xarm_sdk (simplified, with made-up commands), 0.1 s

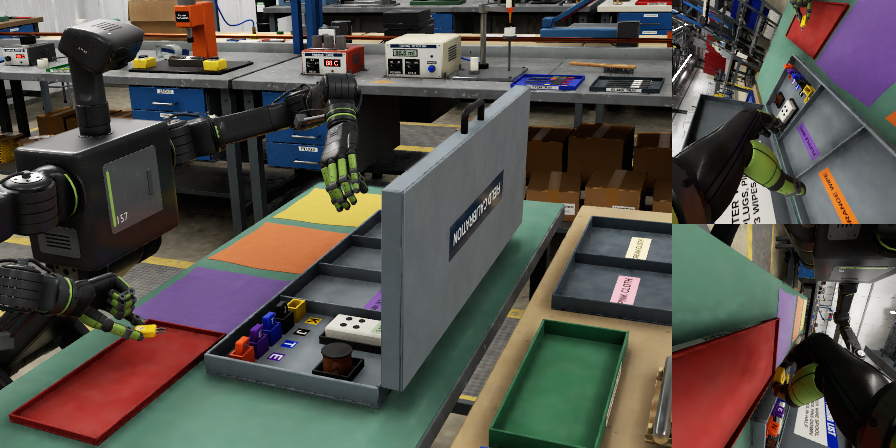R 320 -294 62, 67 39 -63, -49 87 1, 11, tips 15 29 124, 15 63 125, 7 45 62, -10 43 56, -22 42 51. L 524 130 183, 41 1 -91, -2 100 1, 90, tips 15 6 124, 21 -99 126, 4 -100 126, -13 -100 122, -28 -100 105. Base. Camera 1185 -1250 679, -42 84 -34, 90 44 -5
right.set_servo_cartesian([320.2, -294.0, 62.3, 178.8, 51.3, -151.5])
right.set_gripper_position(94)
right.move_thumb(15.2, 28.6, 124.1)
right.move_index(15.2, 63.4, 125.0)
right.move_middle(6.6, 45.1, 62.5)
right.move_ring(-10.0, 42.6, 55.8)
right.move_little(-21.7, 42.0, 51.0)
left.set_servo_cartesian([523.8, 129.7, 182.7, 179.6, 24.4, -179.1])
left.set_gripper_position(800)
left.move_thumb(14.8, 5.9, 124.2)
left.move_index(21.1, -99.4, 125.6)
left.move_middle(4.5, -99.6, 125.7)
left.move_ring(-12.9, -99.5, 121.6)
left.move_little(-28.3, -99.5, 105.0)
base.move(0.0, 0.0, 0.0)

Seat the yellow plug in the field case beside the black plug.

right.set_servo_cartesian([328.1, -284.6, 78.0, 173.8, 47.3, -155.2])
right.set_gripper_position(0)
right.move_thumb(17.0, 45.9, 118.9)
right.move_index(18.0, 45.9, 119.0)
right.move_ring(-10.1, 42.8, 55.5)
right.move_little(-21.1, 41.3, 51.3)
left.set_servo_cartesian([523.7, 129.6, 183.0, 179.7, 24.3, -179.0])
left.move_thumb(14.9, 5.2, 124.2)
left.move_index(21.0, -98.5, 125.6)
left.move_middle(4.5, -99.8, 125.7)
left.move_ring(-12.8, -99.2, 121.5)
left.move_little(-28.2, -99.7, 105.1)
